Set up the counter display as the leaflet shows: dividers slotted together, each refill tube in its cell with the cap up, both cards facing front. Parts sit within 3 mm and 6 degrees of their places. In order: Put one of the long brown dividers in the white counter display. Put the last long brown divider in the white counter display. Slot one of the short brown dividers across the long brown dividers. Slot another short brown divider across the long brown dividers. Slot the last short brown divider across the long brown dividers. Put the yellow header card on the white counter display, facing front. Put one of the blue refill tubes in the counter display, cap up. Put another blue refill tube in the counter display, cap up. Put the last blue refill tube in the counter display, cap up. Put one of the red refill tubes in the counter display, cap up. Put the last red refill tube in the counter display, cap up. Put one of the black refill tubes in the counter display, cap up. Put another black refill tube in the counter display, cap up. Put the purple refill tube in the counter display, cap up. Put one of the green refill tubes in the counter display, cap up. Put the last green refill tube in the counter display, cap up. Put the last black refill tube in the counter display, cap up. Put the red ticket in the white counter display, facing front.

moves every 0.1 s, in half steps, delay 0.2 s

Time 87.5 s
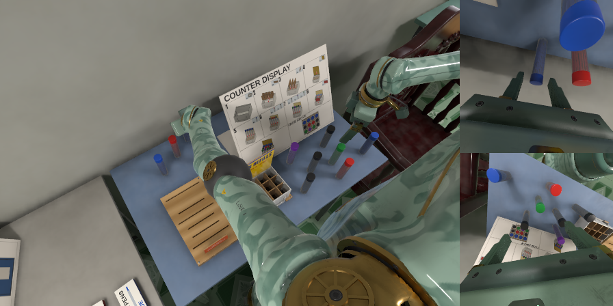C559 R588675374487599505463500407110e667611373 L459698395466577555415500448050e501620306

L499500498
hold
hold
L498504499506498507500e497512490
L496508499511498510500
L498506501508500506500
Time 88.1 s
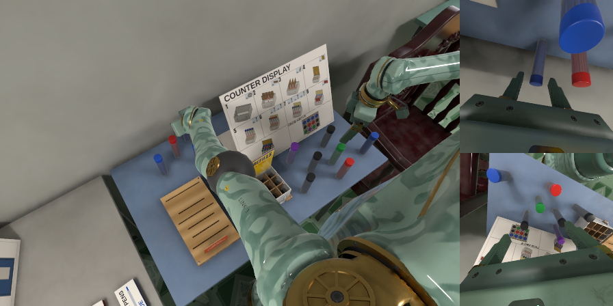C559 R588675374487599505463500407110e667611373 L458698395466576555415500447050e501621306

hold
hold
L502500499
L502500499502500499460
L500500500502500499460
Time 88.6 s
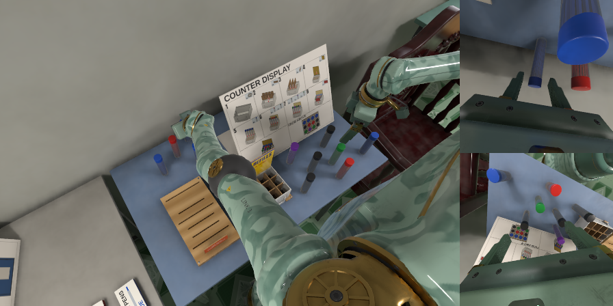C559 R588675374487599505463500407110e667611373 L458699395462572558415498447050e501621305

L499498498500500500460
L500498500500500500475
hold
hold
L502498499
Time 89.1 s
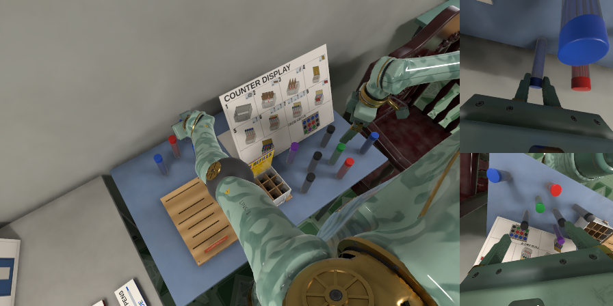C559 R588675374487599505463500407110e667611373 L458699395463572558415499447024e501622305

hold
hold
hold
hold
hold
